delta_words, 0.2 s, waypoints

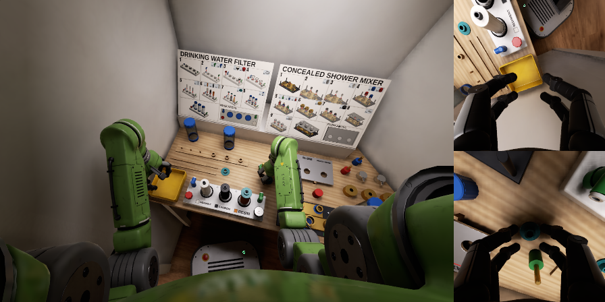R 198 806 338, 0 100 0, -96 0 -29, 34, tips 18 -25 147, 18 25 147, -18 25 147, -18 -25 147. L -249 626 259, 0 100 0, -60 0 -80, 41, tips 19 29 147, 18 -28 146, -18 -28 147, -18 28 146. Base. Camera 841, 0 86 51, 100 0 0

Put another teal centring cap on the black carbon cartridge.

R left 1 down 10 tipaway 1 open 1t500500500i500500500m500500500r500500500 L right 0 open 1t500500500i500500500m500499500r500500501 B500500500
